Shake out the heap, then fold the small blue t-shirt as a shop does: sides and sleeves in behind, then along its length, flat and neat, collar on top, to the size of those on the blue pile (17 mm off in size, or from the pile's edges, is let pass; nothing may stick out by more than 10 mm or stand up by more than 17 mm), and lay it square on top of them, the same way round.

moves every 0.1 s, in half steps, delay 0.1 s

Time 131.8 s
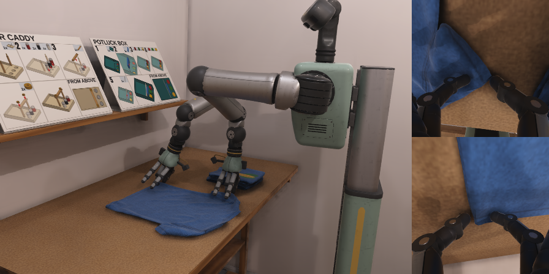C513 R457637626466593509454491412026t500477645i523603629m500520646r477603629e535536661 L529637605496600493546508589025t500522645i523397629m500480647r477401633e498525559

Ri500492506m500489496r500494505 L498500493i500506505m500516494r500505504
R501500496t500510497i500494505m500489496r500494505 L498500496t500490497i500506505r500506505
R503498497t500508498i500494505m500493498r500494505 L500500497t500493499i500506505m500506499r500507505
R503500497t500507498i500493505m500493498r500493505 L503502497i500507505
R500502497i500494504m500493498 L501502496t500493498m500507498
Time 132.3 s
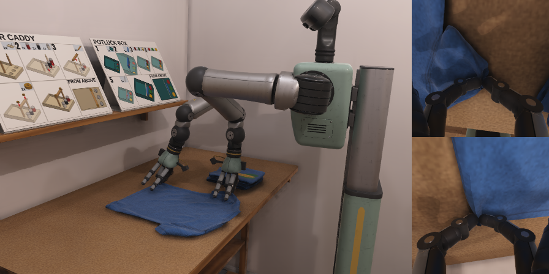C513 R457637625466594508454491412000t500488642i523594636m500505641r477594636e534537660 L529638604496600493546508588000t500512642i523405636m500494641r477408638e498525559

R500502497t500507498m500492498 Lt500492497m500509497r500504503
R500504497t500508498i500496502m500492497 L498504496i500504502r500505503
R500504497i500496502 Li500504503r500504502
R500504497t500509497i500496502m500491496 L500502494t500491497i500505503r500500499
R498504496i500496502 L498502493i500503502r500501500
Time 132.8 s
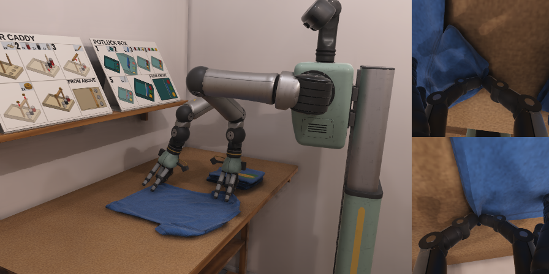C513 R457637625465593509454491412000t500488643i523586642m500505642r477586642e534537660 L529638603496600493546508588000t500512643i523413641m500495642r477415642e497525558

Ri500496502 L498504493i500499499r500504502
R498504493i500496502 L498504493i500499499m500510496r500506503
Ri500496502
R500502494 L498502493t500490496i500502501r500504502
Li500503502r500503501
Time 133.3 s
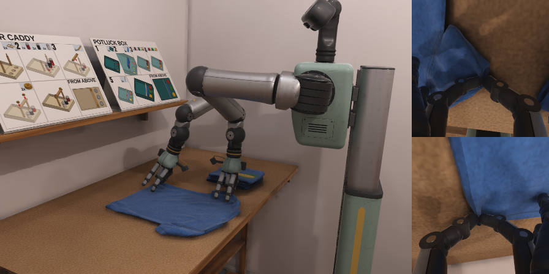C513 R456637625466593509454491412000t500488643i523580644m500505642r477586642e534537659 L529637603496600494546508588000t500512643i523415642m500495643r477420644e497525558

Li500503502
Ri500499500 Li500502501
Li500500499
Ri500499500m500490496 Li500500499
Li500501500
Rt500509497 Li500504502
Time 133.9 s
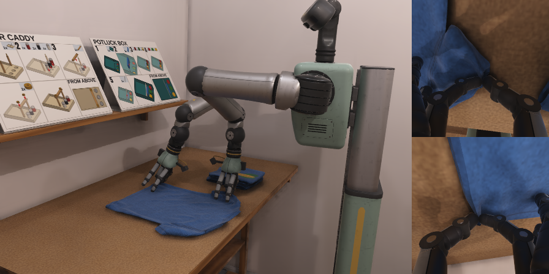C513 R456637625466593509454491412000t500488643i523578645m500505643r477586642e534537659 L528637603496600493546508588000t500512643i523418643m500495643r477423645e497525557

hold
hold
R501496496497500500500t500510496 L498492496496500502500
R500490494496500502500m500489495 L498478496494500503500
R498480496494500503500t500508497m500492497 L498464496493500504500
